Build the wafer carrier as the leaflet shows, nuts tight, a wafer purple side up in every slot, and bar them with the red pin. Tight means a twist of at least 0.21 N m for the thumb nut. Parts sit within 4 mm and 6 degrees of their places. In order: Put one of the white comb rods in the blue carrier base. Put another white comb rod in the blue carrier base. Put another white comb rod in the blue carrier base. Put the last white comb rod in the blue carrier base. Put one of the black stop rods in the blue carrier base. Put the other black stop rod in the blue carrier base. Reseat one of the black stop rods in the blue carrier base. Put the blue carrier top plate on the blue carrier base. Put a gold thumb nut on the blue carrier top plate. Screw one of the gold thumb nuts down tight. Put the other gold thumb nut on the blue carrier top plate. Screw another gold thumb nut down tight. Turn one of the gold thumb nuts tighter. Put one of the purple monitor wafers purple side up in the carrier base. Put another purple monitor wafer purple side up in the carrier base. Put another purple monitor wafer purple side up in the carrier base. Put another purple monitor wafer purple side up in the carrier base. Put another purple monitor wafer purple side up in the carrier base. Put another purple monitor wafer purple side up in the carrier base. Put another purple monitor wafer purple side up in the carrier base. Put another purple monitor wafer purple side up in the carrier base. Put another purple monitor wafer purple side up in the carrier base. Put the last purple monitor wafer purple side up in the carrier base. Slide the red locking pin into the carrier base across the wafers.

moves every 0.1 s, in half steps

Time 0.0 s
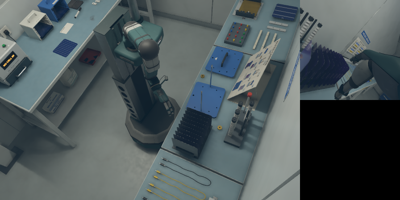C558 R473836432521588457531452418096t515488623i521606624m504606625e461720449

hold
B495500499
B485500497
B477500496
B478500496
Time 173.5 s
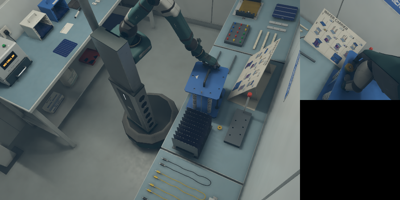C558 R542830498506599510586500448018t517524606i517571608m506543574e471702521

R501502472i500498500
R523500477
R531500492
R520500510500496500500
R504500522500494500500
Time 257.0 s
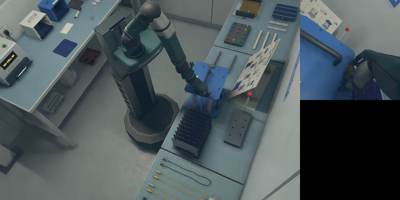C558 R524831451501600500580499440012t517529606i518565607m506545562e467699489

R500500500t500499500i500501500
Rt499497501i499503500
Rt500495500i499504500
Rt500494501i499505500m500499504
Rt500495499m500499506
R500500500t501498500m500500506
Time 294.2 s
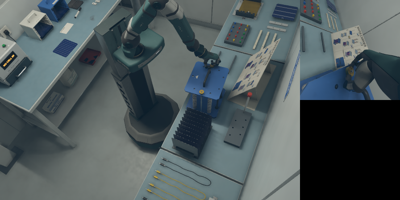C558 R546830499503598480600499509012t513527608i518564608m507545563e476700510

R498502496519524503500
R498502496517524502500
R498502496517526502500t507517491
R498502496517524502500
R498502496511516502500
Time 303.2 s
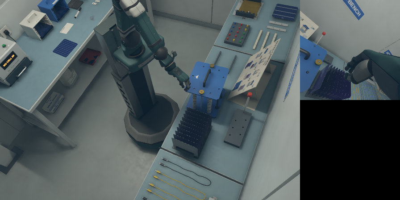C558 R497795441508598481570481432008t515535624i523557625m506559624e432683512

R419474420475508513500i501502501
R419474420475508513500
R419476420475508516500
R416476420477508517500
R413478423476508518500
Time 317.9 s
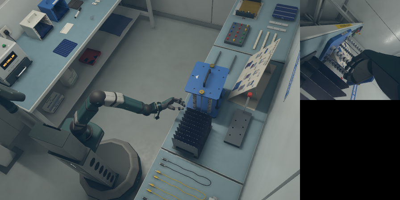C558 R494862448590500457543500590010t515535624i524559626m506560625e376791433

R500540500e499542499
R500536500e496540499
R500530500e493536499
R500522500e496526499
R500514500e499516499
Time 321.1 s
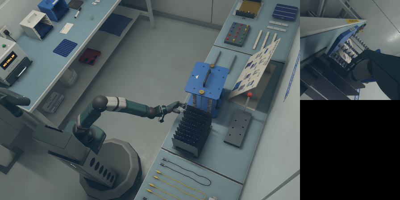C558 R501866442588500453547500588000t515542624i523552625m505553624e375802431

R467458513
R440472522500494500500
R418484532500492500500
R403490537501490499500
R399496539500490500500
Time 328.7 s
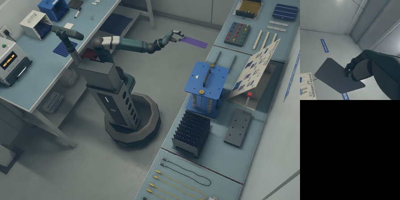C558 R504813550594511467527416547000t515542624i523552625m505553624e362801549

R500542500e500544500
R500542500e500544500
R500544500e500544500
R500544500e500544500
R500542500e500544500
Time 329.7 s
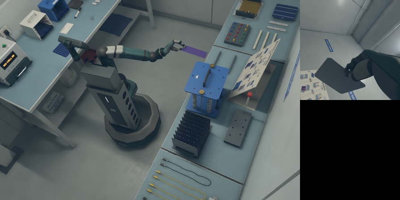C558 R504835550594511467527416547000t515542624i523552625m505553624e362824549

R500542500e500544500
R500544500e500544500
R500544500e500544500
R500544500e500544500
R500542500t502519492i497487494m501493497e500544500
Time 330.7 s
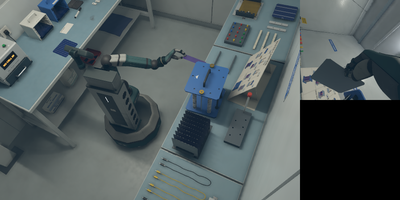C558 R504858550594511467527416547000t514542624i524551625m507554625e362847549

R500542500e500544500
R500536500e497544500
R500528500e496540499
R500518500e497528500
R500510500e500514500
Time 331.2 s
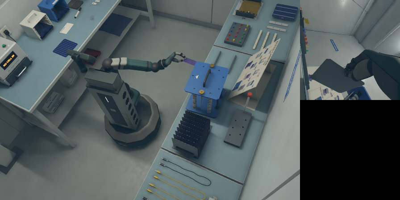C558 R504865550594511467527416547000t514542624i524551625m507554625e361857549

Rt503519492i497489495m498491496
hold
hold
R495504493501500499500
R488506487505500497500
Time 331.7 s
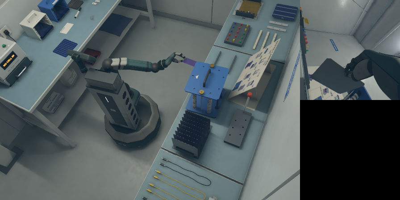C558 R503866549594511467526415546000t514542624i523551625m506553625e361857549

R482510476511500494500
R477514466518500489500
R469518454523500486500
R463520446527498481500
R464522441529498480500
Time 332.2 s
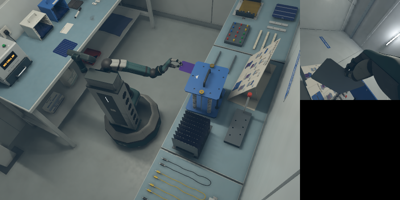C558 R495870540595505469515406530000t514542624i523551625m506553625e359858550

R467520441526500480500
R470516444520500483500
R474514448518500486500
R478512449516500488500
R475510446516502488500
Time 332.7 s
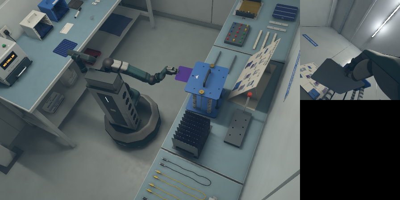C558 R489873528596498471502401514000t514542624i523551625m506553625e361857551

R471510437518502489500
R467512428521502489500
R465512416521504489500t504519492m500491495
R463512409522506490500
R465510416521506492500
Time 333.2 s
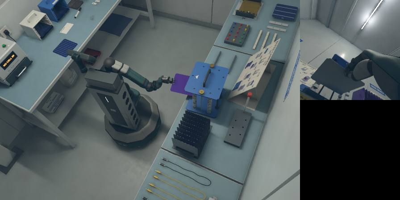C558 R479876508594494467492400494000t515542624i523551625m507553625e363857551

R470508428517506496500
R480506447511506499500
R486504464506504500500
hold
R497500492500502500500
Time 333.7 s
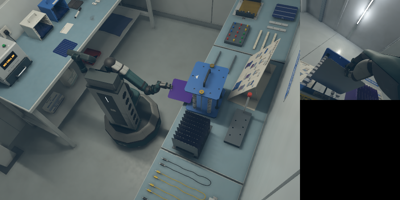C558 R475877499593495464490401488000t515542624i523551625m507553625e364857551

hold
hold
hold
R503508500499500499500
R507514501497500497500
R518520497496502496500
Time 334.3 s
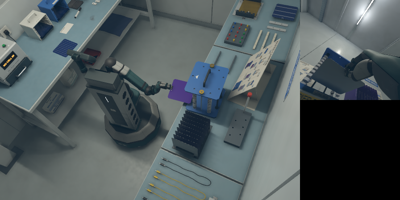C558 R476878498593494464489401489000t515542624i523551625m507553625e366857550

R525520496493502496500
R527516494
R518506495
R511500496
hold
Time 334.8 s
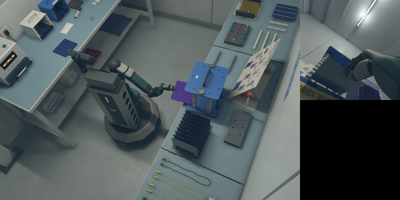C558 R481881497593491463488401492000t515542624i523551625m507553625e374857546

hold
hold
Rt505519492m498490494
hold
R504500498499500499500
R511500496i497489495m500492495
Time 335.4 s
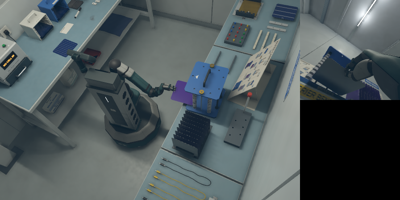C558 R481881497593491463487401492000t515542624i523551625m505553624e375857546

R517502496
R518502495
R521502492
R525504490501500501500
R532506491503500508500
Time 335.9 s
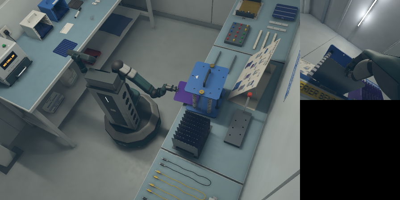C558 R486882495593491464488401493000t515542624i523551625m505553624e379858544

R538508491507500519500
R543508490509500526500
R547506489509500529500
R547502489509500529500
R545498489509500529500
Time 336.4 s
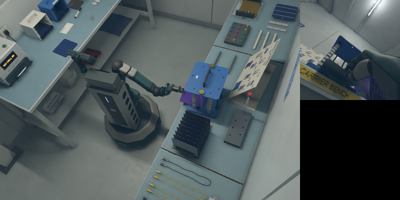C558 R498884492592513464508401486000t515542624i523551625m505553624e379858544

R542498489510500528500
R538498488510500525500
R530498487508500521500
R526498488508500518500
R522498490507500514500
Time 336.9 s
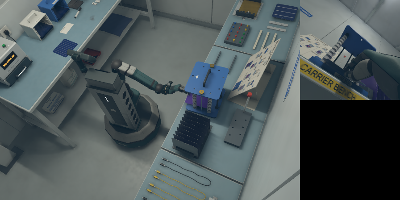C558 R507884489588533465527406478000t515541624i523551625m505554624e379858544

R518500495505500510500
R514502496
R513502498503500503500
R513502498
R513502498501500501500
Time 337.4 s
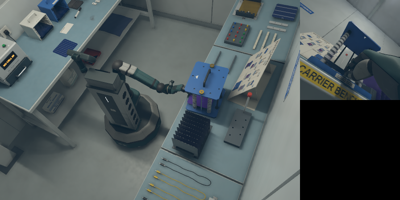C558 R510884488586538467531408476000t515541624i523551625m505554624e380858544

R515502498t504521491i498490495m500491496
R517502496
R511502496501500501500
hold
hold
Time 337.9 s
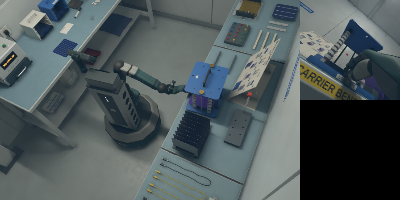C558 R513884487586538467531408476000t515541624i524551624m506554624e383859543

R501500501497500503500t502516494i497493497m499494498
R503498503495502503500t501506498i499498499m500498499
R503496503492502503500t500499500i500501500m500501500
R500494503492502503500t500497500i501503500m500504500
R500492503492502503500t500496500i501504500m500505500
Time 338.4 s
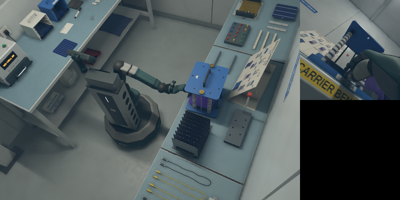C558 R513883487585538463534408481001t515538624i524553625m506556624e382859543

R500492500493502505500
R498496493495502503500m501500500
R492498485499504501500m500499500
R487502478500504500500t500499500i500502500
R482500476500506500500
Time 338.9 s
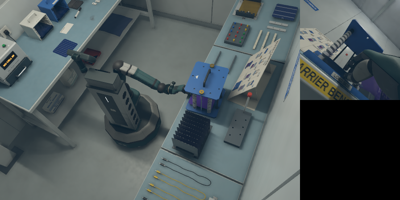C558 R511882484583539460535408483006t515536624i525557625m506557624e382858543

R480500477500506500500t500499500m500500501
R479498481
R481498488500504500500m500501500
R486498495m500501500
R493496499i499501500
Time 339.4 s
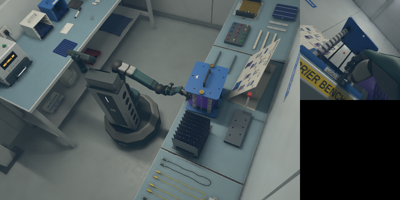C558 R507882481582539457534408482008t515535624i525558625m506558624e379858544

R500494500m500501501
R510494498t500499500m500501501
R517498499i500501501
R517500499500498500500m500501500
R513500498
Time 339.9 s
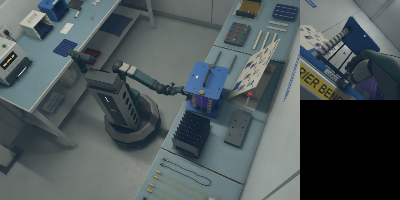C558 R510881480582539458535408482010t515534624i524560626m506559625e381858543

R511500496
R510500498
R508500499
R506500500
hold
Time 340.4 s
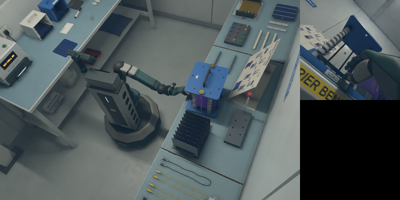C558 R512881480582539458535408482010t515534624i524559626m506559625e383859542

hold
R497500500
R496500502
hold
hold
R499500499
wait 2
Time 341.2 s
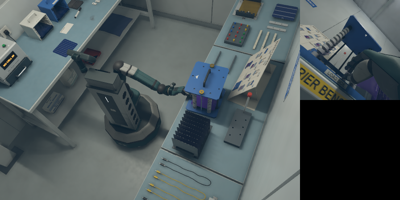C558 R511881480582539458535408482010t515534624i524559626m506559625e382859542

R495500503
R491500508
R496498520499498499500
R505498528499496499500
R509500526500494500500
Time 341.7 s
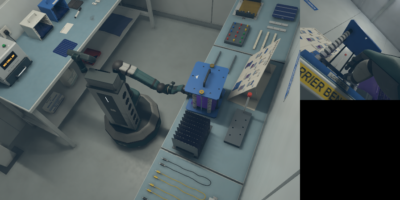C558 R511881484583538459534408484010t515534624i524559626m506559625e381858543

R507500519
hold
R502500504
R501500501
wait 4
R501500501
hold
hold
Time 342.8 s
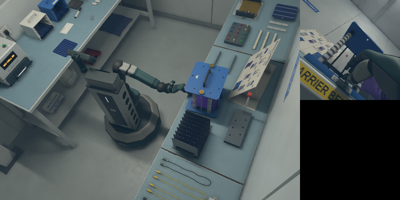C558 R512881486584538461535408484010t515534624i524559626m506559625e381858543

hold
R501500499
R504500498
R507500498
R508500497
R508500497
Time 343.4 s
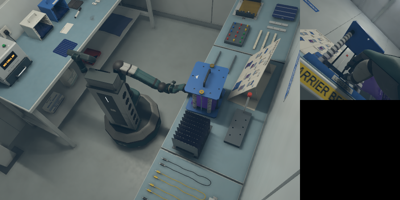C558 R513881485584539461535408484010t515534624i524559626m506559625e382858543

R508498497
R505498497
hold
hold
hold
R489500506t500501500
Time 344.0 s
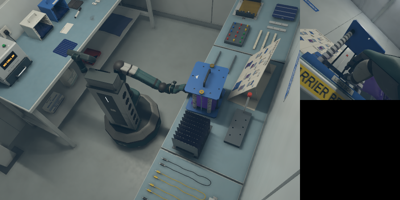C558 R514881485584538461535408484010t515534624i524559626m506559625e383859542

R475500513
R464498519
R466500526496498502500
R484496548489496506500
R506494569481492512500
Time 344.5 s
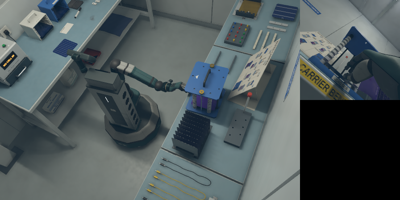C558 R507881491583538460536408488010t515535624i524559626m506559625e375857546

R521492591474488517500
R527492602470486516500
R531492607467484516500
R531492610465484515500
R532492611464484514500
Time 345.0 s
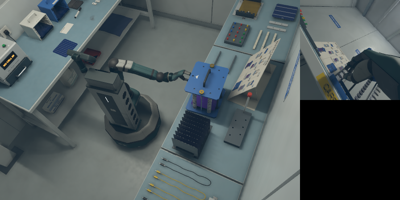C558 R514879516582540459549415517010t515535624i524559626m506559625e373857548

R532492611465482512500
R534492613464482511500
R531492613462482509500
R531494613464482508500
R531492613462482507500
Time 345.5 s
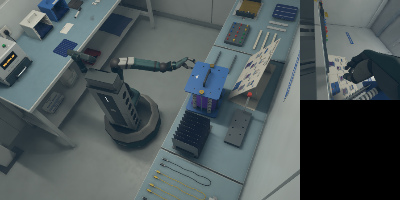C558 R522876543585534459552431550010t515535624i524559626m506559625e376857549

R531494613462482504500
R531494613462482504500
R531496613463482502500
R529494612462482501500
R528494613460484500500
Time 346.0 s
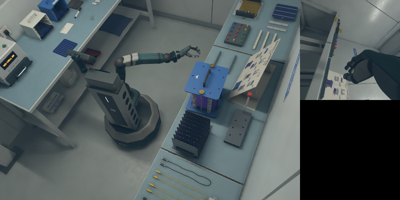C558 R531875570589524462545454577010t515535624i524559626m506560625e385859552

R528494610462484498500
R528496607463484497500
R526496598467486495500
R519496575477490496500
R513498549487494497500
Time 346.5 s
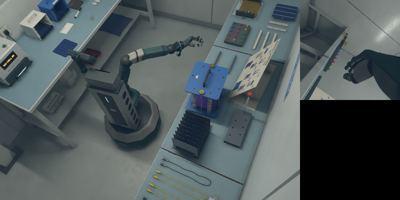C558 R538873592594511467535478591010t515535624i524559626m506560625e395862557

R506498524496496499500
R501500511
hold
hold
hold
hold
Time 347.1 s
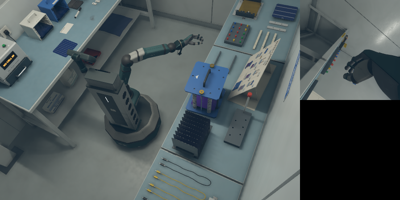C558 R539873597595510469532481593010t515535624i524559626m506560625e396862558

B497500499
B490500496
B478500491
B466500485
B455501480
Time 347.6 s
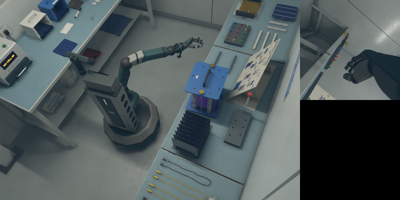C558 R537873585594510467535481592010t515535624i524559626m506560625e394862550

B446501475
R501500499 B439502473
B434502472
B431502471
B431502472
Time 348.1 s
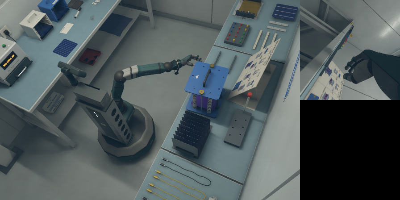C558 R529873539590510458543481588010t515535624i524559626m506560625e383862518

B433502471
B437502473
B443501476
B452501480
B462501484
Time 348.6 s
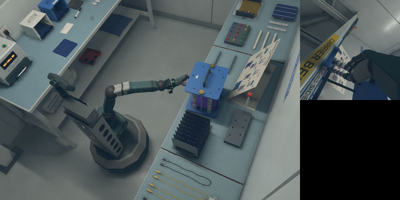C558 R517872495586510450551481584010t515535624i524559626m506560625e370862487

R499500501 B473500489
R499500501 B485500495
B493500499
B490500502
B478500506
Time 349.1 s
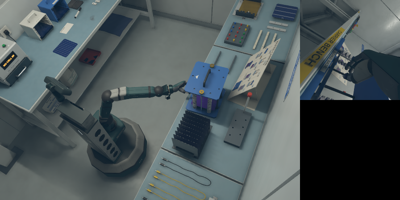C558 R512873484585510448553481583010t515535624i524559626m506560625e365862479

B465500509
B455500513
B446499516
B439499519
B434499519
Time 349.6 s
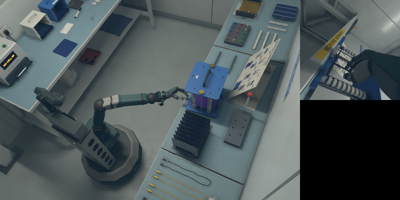C558 R498873472587510452549481585010t515535624i524559626m506560625e351862461

B432499519
B431499519
B434499518
B438499517
B446499516
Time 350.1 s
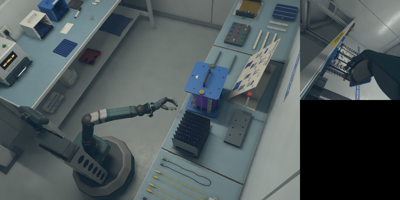C558 R480873454590510458543481588010t515535624i524559626m506560625e334862433

B454499513
B465499509
B476500505
B489500502
hold
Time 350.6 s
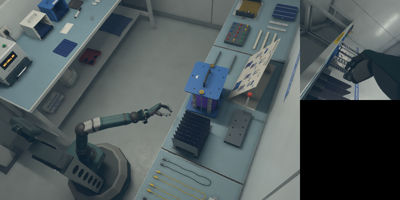C558 R471872445592510461540481589010t515535624i524559626m506560625e326862419

hold
hold
hold
R510500498497500500500
R522498493493502499500
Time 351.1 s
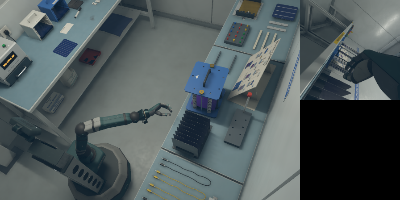C558 R472873445591510461540481590010t515535624i524559626m506560625e326863420

R546496487487504499500
R564494482482506500500
R580494480477506499500
R582492477477506499500
R572494476483506498500
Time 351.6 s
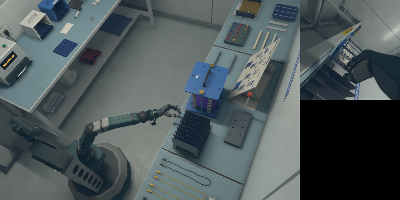C558 R488871440590503456544496589010t515535624i524559626m506560625e342870421

R555496480490504499500
R539498483496504499500
R526500488
R514500493
hold
